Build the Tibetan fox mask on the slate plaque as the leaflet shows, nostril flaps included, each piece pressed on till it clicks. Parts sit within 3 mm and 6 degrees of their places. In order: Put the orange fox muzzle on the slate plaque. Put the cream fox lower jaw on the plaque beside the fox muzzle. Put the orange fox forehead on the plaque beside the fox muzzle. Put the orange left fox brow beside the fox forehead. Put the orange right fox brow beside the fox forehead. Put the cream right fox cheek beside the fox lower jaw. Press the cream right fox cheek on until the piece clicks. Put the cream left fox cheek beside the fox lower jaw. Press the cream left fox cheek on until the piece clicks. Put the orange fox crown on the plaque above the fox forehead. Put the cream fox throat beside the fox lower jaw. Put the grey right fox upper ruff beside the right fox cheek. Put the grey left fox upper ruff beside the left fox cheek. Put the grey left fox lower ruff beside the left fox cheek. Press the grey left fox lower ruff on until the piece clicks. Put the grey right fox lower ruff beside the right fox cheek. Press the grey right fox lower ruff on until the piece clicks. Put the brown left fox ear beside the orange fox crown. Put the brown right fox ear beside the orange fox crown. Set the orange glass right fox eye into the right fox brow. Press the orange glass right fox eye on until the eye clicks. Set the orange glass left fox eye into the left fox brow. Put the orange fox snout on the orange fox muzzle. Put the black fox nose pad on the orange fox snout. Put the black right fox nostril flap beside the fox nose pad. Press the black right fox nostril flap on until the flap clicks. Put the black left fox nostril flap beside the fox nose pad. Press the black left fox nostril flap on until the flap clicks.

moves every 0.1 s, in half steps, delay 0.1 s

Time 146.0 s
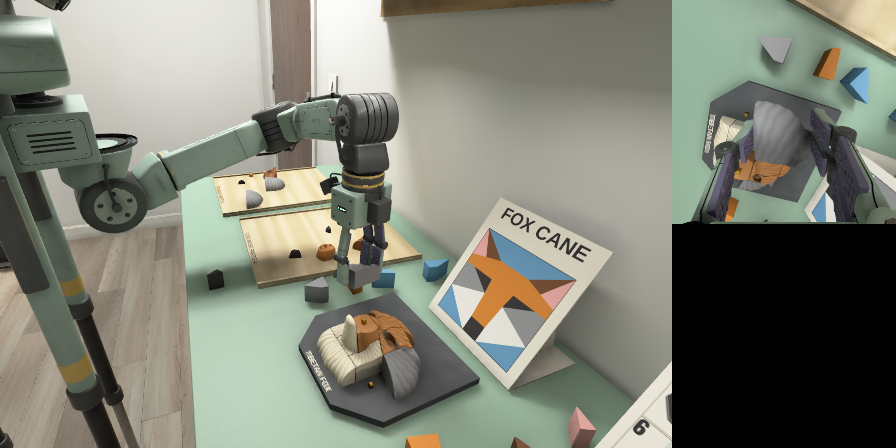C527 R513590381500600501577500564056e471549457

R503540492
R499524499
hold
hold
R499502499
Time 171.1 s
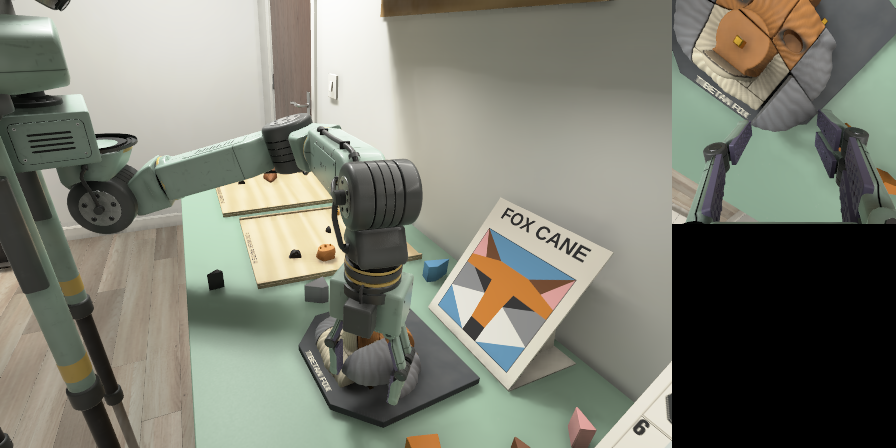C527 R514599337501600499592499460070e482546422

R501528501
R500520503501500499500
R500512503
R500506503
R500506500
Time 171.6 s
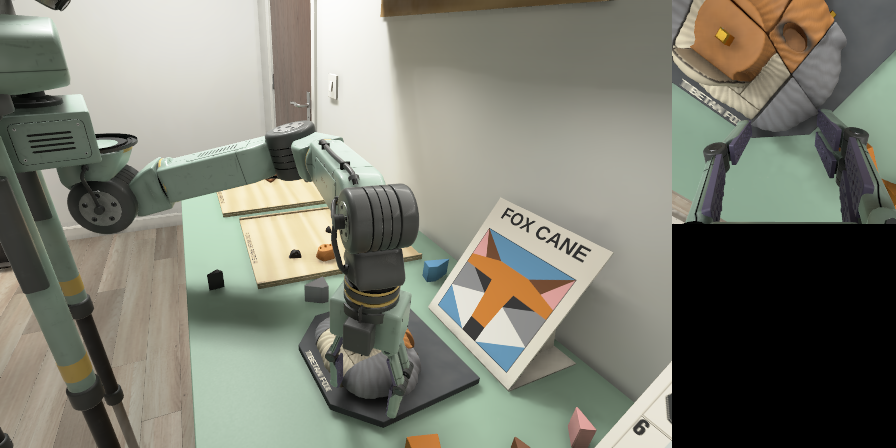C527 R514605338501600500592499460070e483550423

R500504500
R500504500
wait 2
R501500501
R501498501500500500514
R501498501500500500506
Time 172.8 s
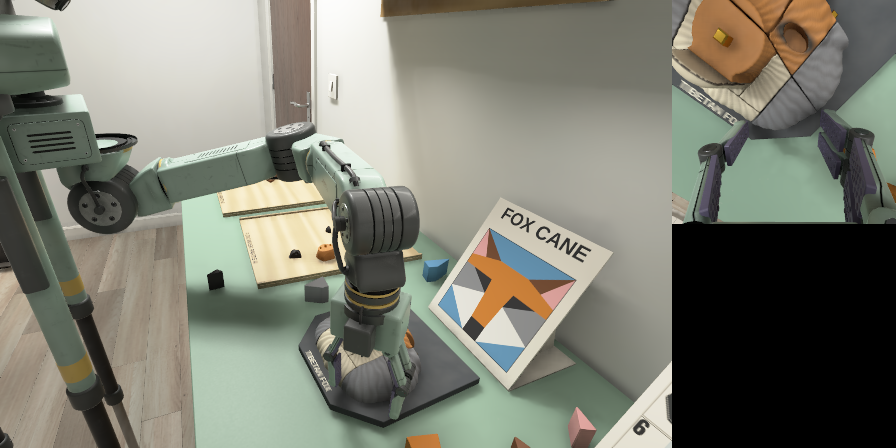C527 R514604338501600500592499460076e482549422

R506466500
R514476500
R538488502
R558498505
R558508505
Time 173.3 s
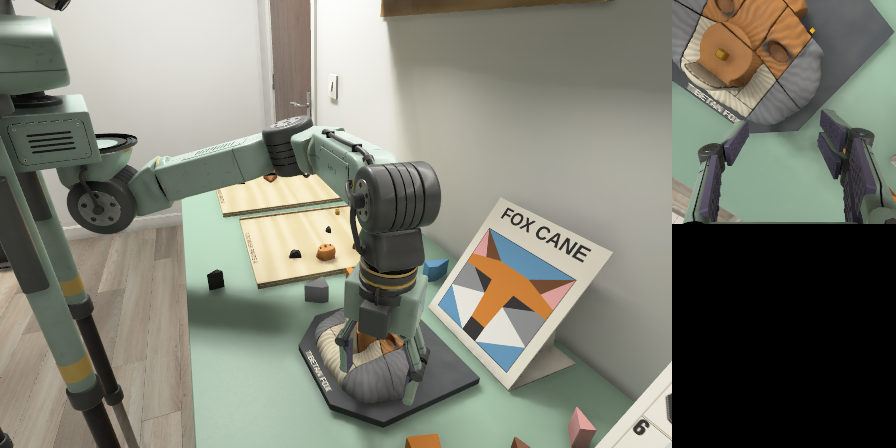C527 R519598338500600501592500460076e482547420

R542512503
R523512503
R508510500
R501510499
R500508500e499496504
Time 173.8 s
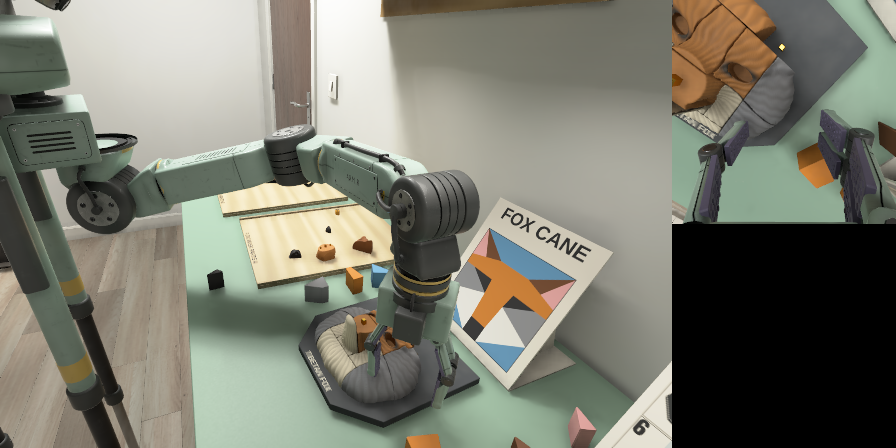C527 R527601339500600501592500460076e483550416

R500506500
hold
R500506500
hold
R500502500
R500482500
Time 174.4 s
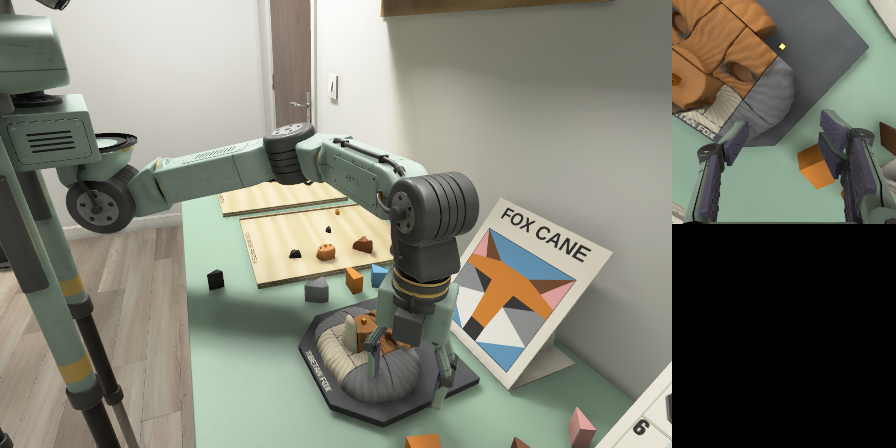C527 R527601339500600501592501460076e483549416

R500456506
R497430523499496499500
R495420544500492500470e484458532
R495424561500490500500e481456544
R495440569500488500500e481466555
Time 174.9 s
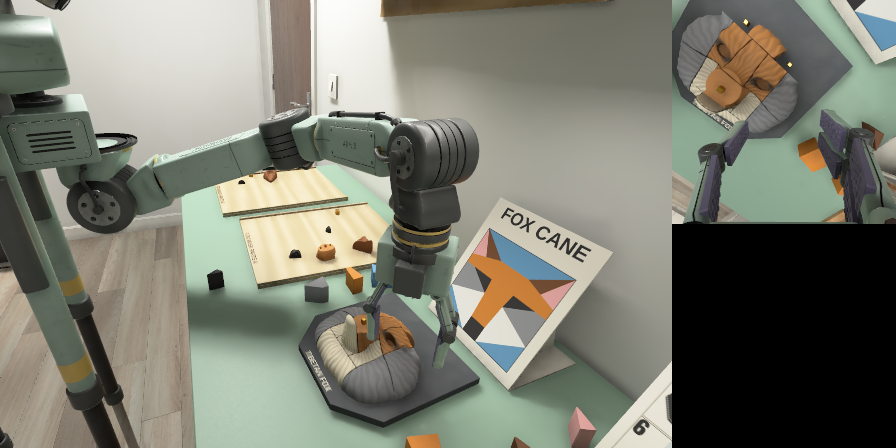C527 R526585347500600500594500465072e480541422

R492468581500484500500e483480568
R494492590500482500500e481492580
R492506600500482503500e477500588
R491510605500482503500e471500587
R491510605501482501500e464502586
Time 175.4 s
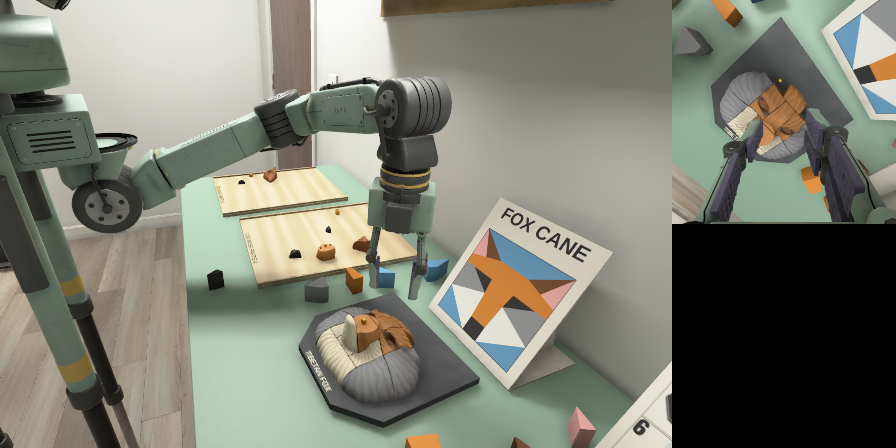C527 R524581368500600500598500478046e475539439

R491508607501480501500e461502583
R492508609500480500500e457504582
R492508606500482500500e456506575
R491510607501480501500e453506569
R491510607501480501500e450506566
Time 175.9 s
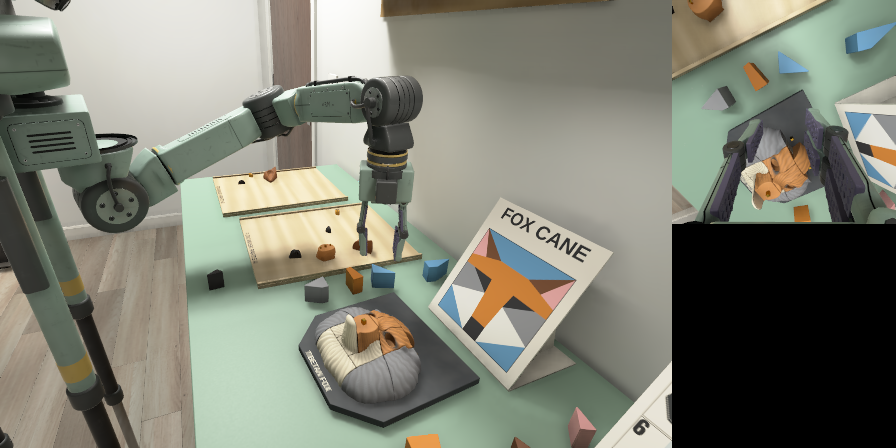C527 R522584397501600500600499496046e465540462

R492508606501480501500e450508560
R491508607501480501500e449508556
R491508607500480500500e446506553
R491510607500482500500e446508551
R491512607501482501500e450510544
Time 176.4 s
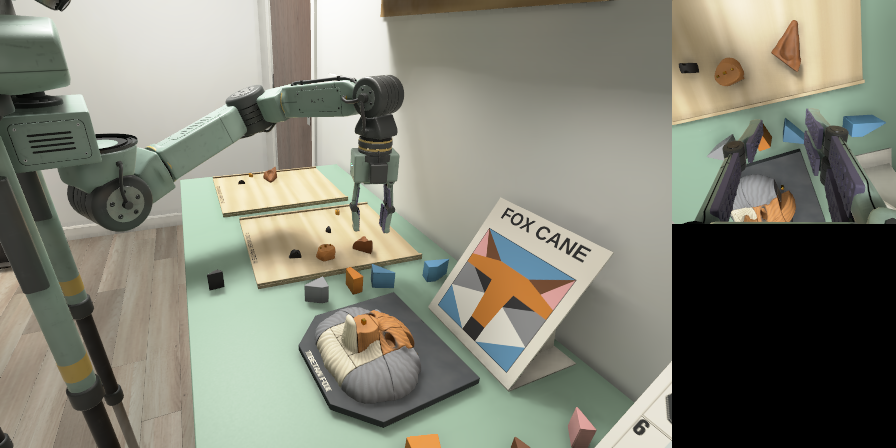C527 R520586425501600500599499514046e451542478

R491518605501482501500e452514539
R494528588500484500500e457518534
R497538565500488500500
R497542537
R497540514501496501500
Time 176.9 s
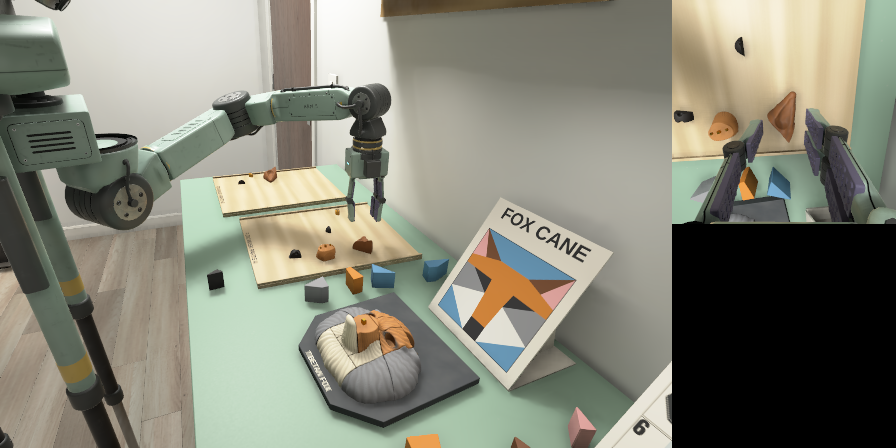C527 R518593448500600500596500528046e439546488

R500524503
hold
hold
hold
R500514500500502500500
R499530501499504499500
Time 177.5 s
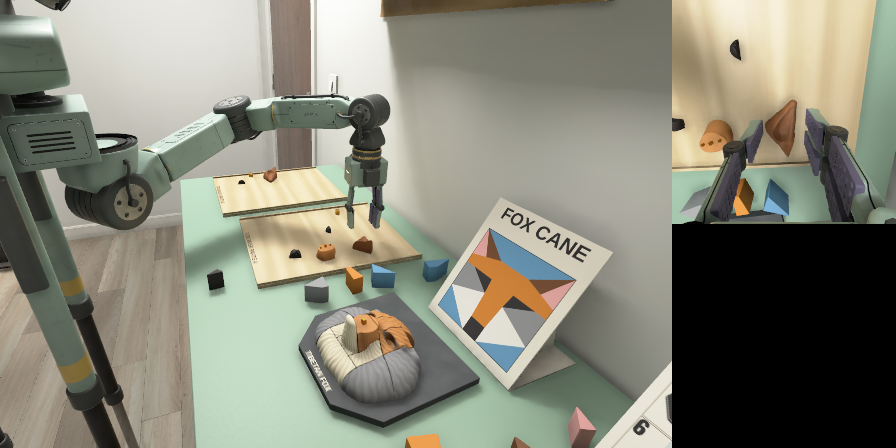C527 R518597449500600500596500529046e438549490

R499538501e497514506
R500536500500502500500
R501532499
R500532500
R500522500
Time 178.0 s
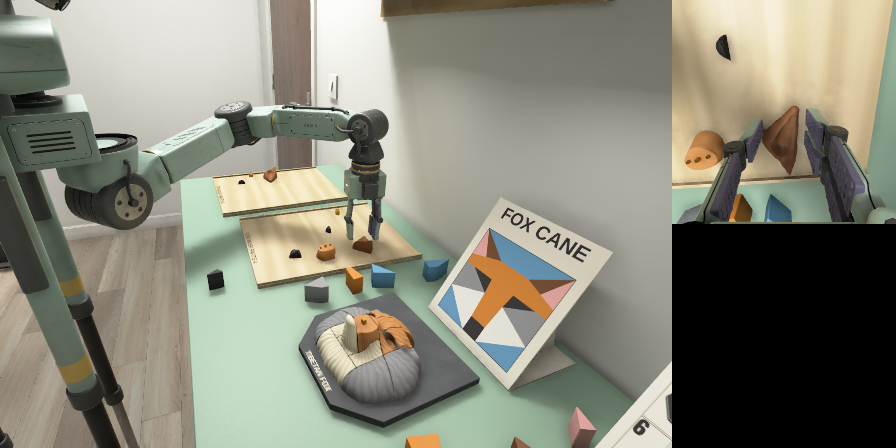C527 R518607449500600500596500527046e438554491

R500508500
hold
R500500500500500500482
hold
hold
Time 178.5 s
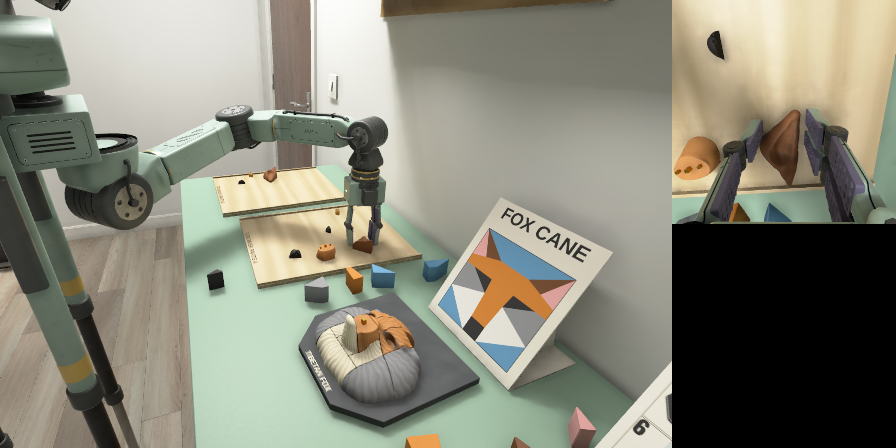C527 R518609449500600500596500527045e438555491

hold
hold
hold
hold
hold
R499476499
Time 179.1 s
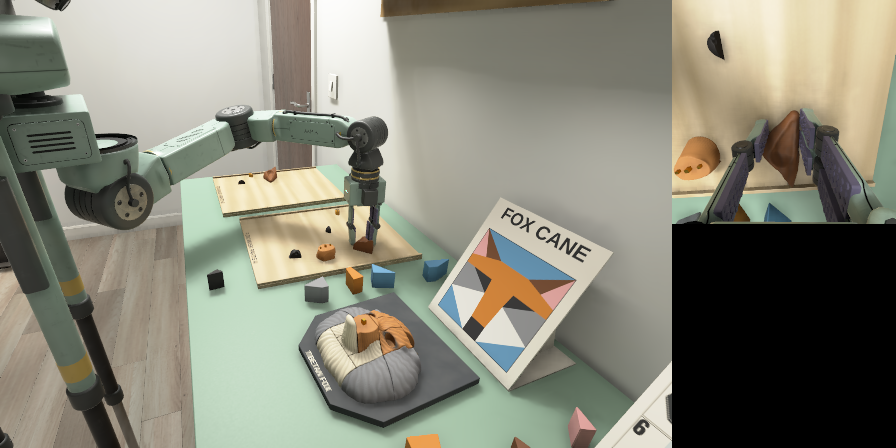C527 R518609449500600500596500527034e438555491

R500450494500502500500e501474493
R504428476500506500500e511460483
R509424458500512500500e523460475
R510436442500516500500e530466470
R510458431500520500500
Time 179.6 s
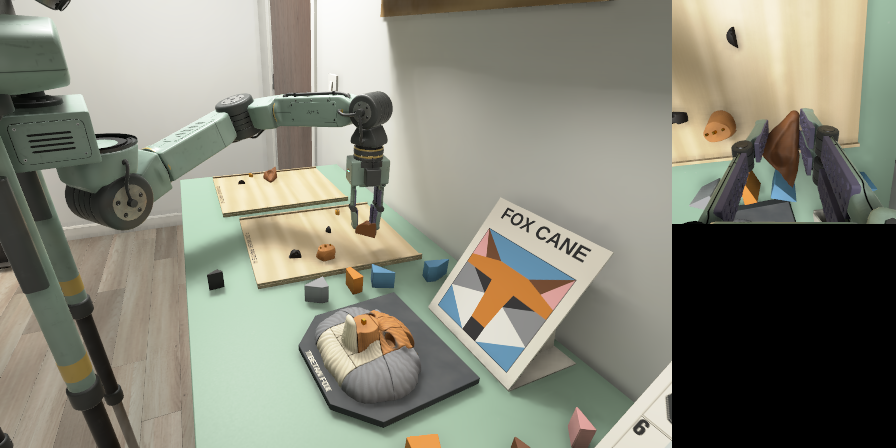C527 R519593441500600500598500519034e442546486

R515474412500526500500
R518486398500530500500e555490454
R518490393500530500500e560492447
R518490390500530500500e560494441
R518490393499532499500e557494438
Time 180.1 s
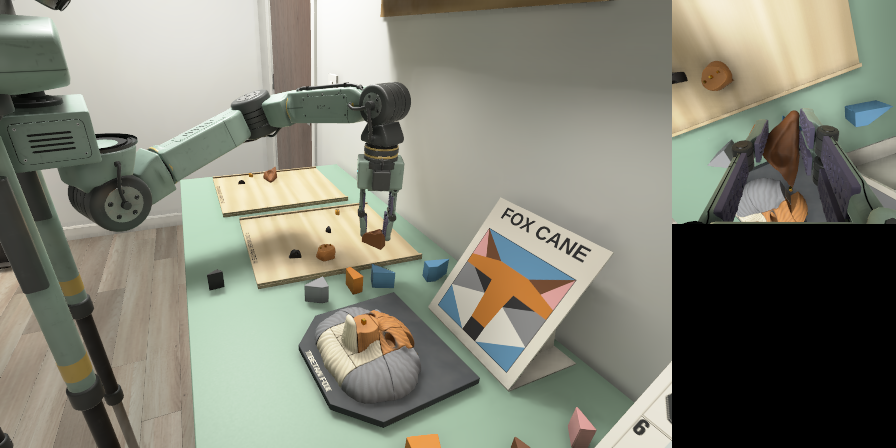C527 R523588418500600501600500496034e454544477

R519490391499532499500e556496434
R518494395499530499500e553498431
R516504403500528500500e547504434
R513518419500524500500e539510445
R510532439499518499500
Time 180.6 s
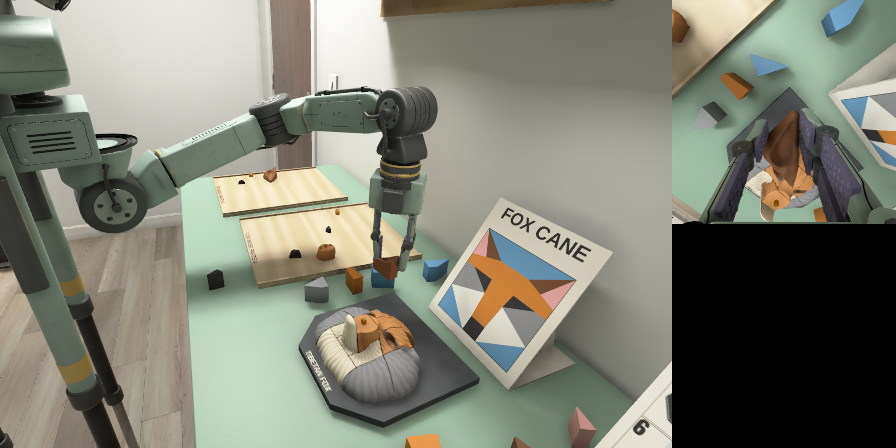C527 R528587390500600501595501469034e468543459

R506540469
R501540490
R500524500
R500508500500500500500
hold
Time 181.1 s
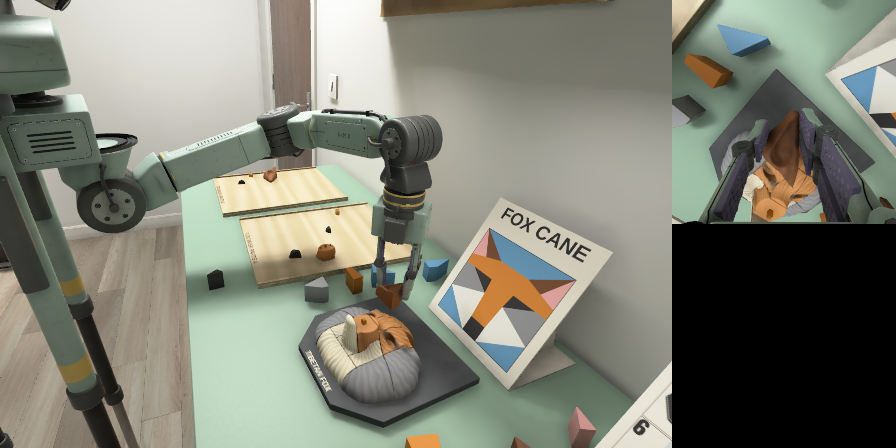C527 R529596384500600500593500463034e473548454

hold
R501516501500502500500
R501532499
R501538499500502500500e503514503
R500534500e501512504
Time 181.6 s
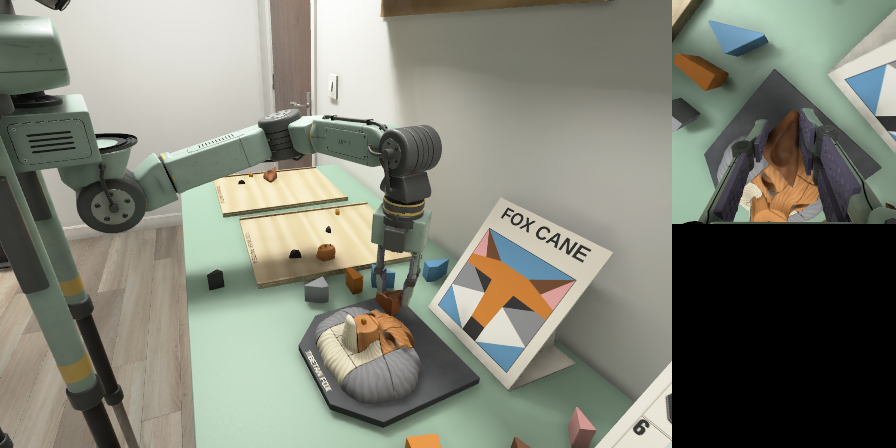C527 R529600384500600500593500462034e473550454

R499522499e500506503
R499514499
R500506497
R501506499
R500506500
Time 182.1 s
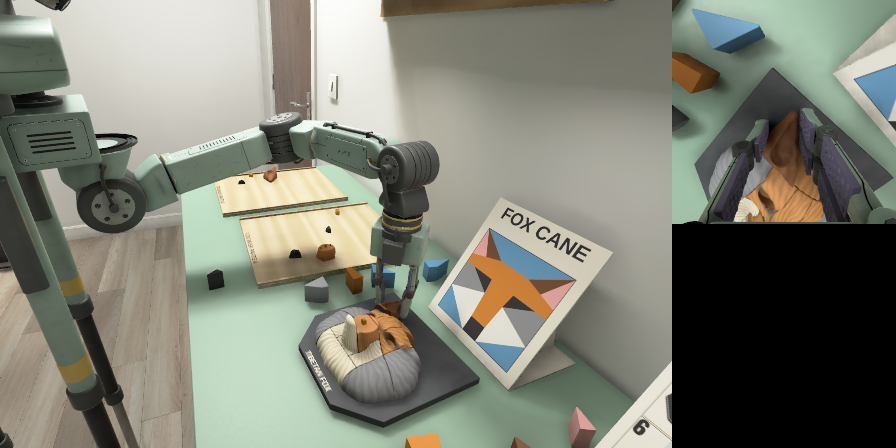C527 R529605384500600500592500462034e473552455

hold
R500504500
hold
hold
hold
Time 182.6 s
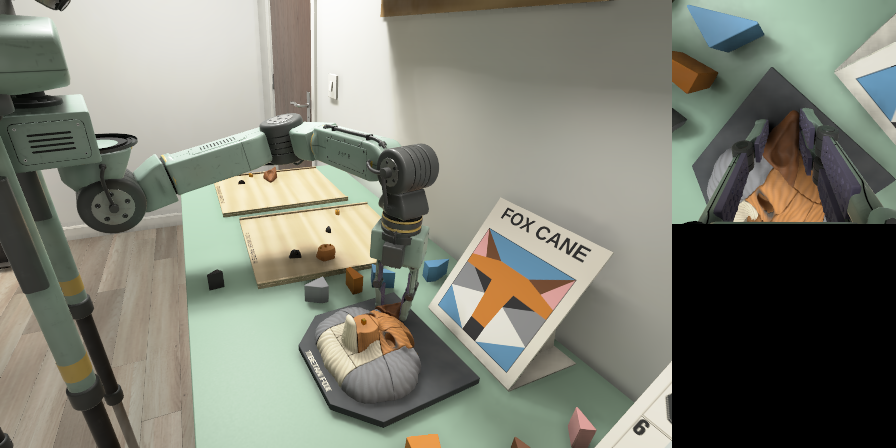C527 R529606384500600500592500462034e473552455

R500502500
R500506500
R500510500
R500508500
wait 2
R501502501
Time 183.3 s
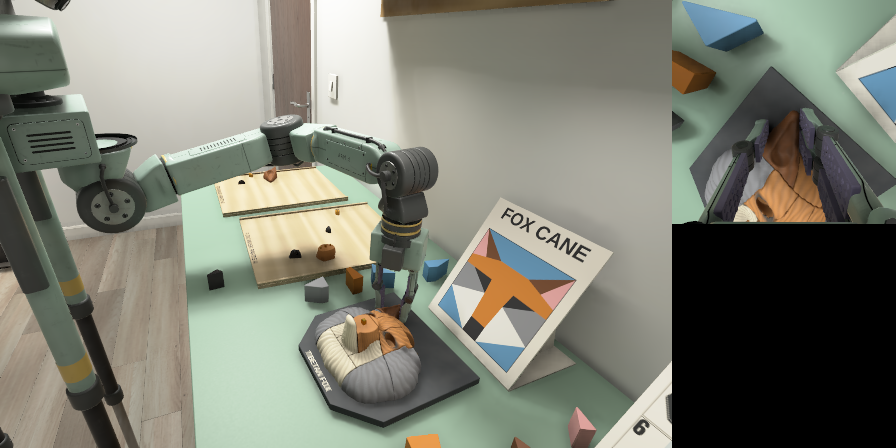C527 R529607384500600500592500462034e473553455

R501500501500500500514
R501500501500500500506
hold
hold
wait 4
R499496499
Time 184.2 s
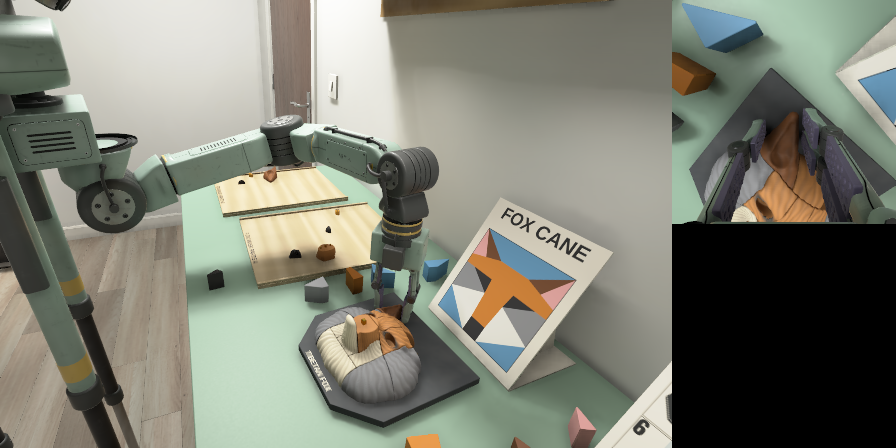C527 R529607384500600500592500462040e473553455

R500474500
R499450501
R493438513e490470504
R486440528e480466517
R473452555500498500500e464472544
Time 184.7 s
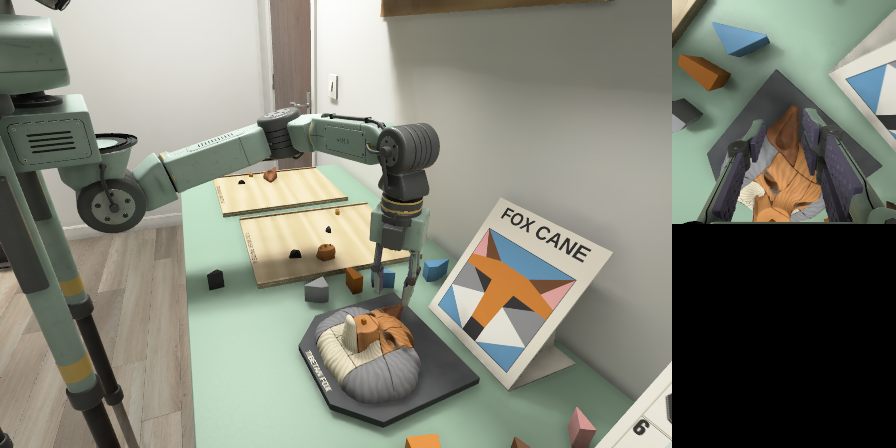C527 R528597385501600500592500462040e472549455

R460470579500496500506e453486566
R454486596e443498579
R451496602500498503500e433500580
R450500600500496503500
R447498603
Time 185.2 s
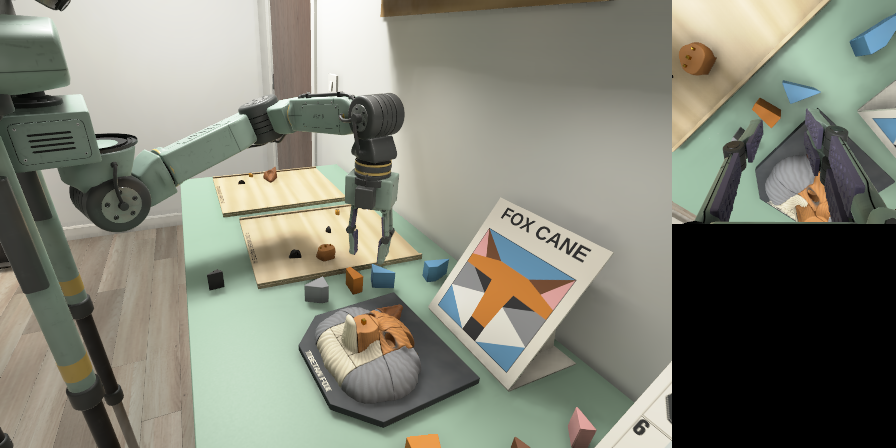C527 R517591408501600500593499464046e459546472

R448498601501496501500e423512567
R451500602e419506560
R450500603501496501500e415510556
R450500603e411506549
R448498604500496503500e399484540
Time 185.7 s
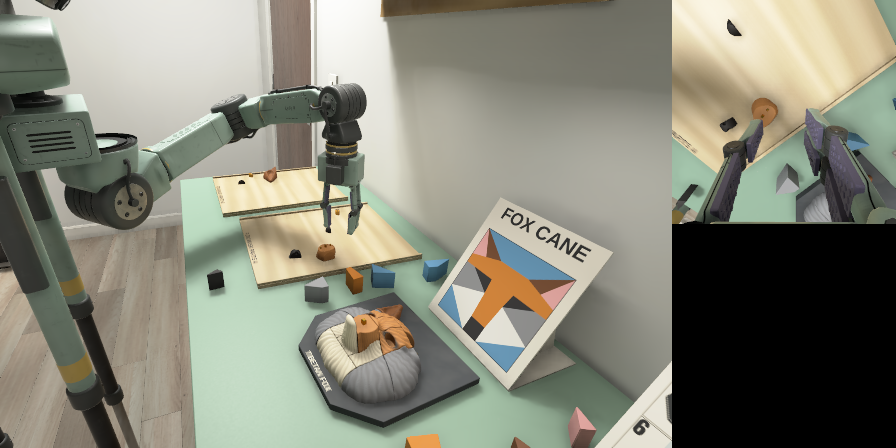C527 R502591438501600500595499468046e432549493

R450496600e402482532
R450498603501496501500e406498528
R450500600500496500500e412514525
R450498600e415512519
R450498600501498501500e414486507
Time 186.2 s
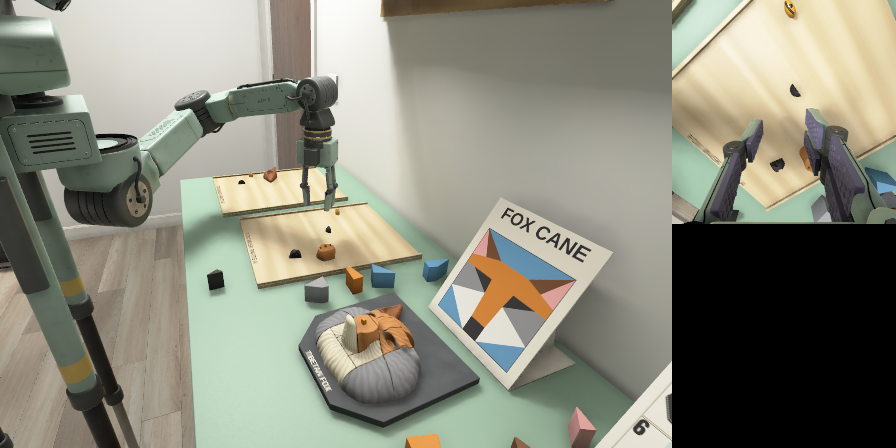C527 R488590465501600500596499470046e407549500

R450498603501496501500e414482501
R450498600e425498501
R451498602500496500500e435512502
R450498603e441514500
R450498600501496501500e445494493
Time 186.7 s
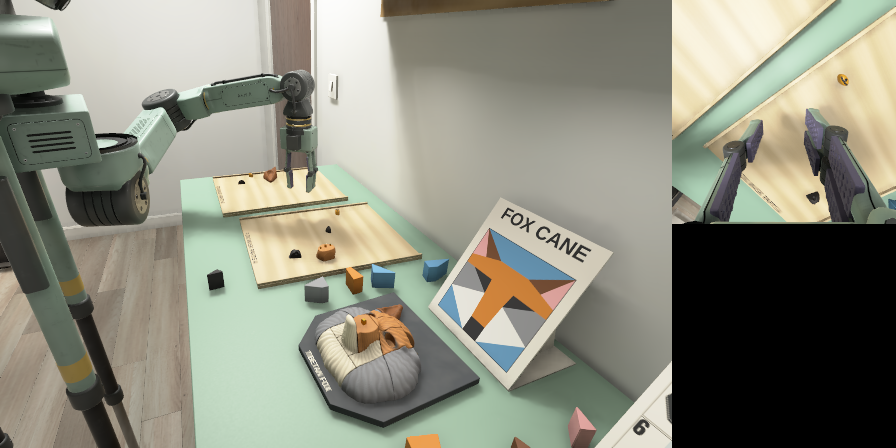C527 R476590490501600499596499473046e390548501

R450498600e448478487
R451496599503496500500e455486488
R450498600e466502494
R448498604500496500500e472510497
R451498599500496500500e482508498
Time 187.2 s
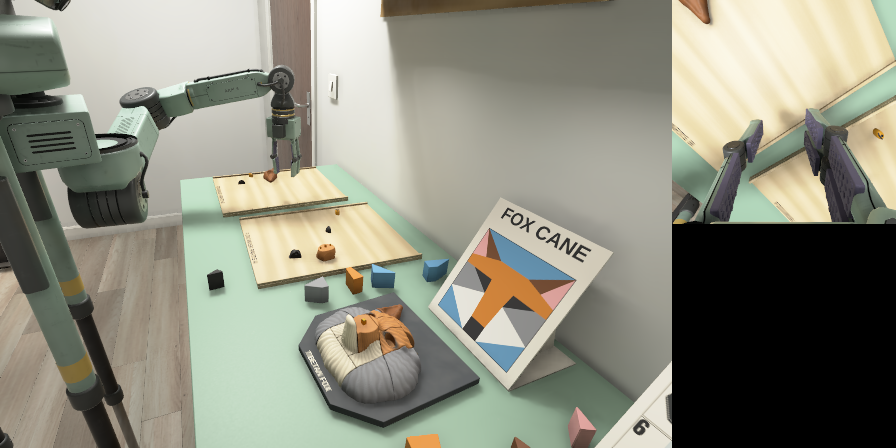C527 R462589520500600500597500476046e376547498

R450500603e487506499
R451500602501498501500e493504499
R450500603501496501500e501506501
R453504597503496500500e507506504
R460518582e504512504
